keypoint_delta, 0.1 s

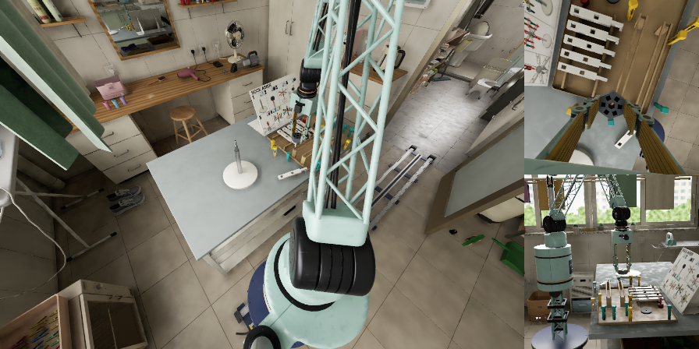R 205 650 793, 0 100 0, 74 0 -68, 56. Base. Camera 1643, 0 79 61, 100 0 0

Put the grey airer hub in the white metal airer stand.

R495497498507501493493501507
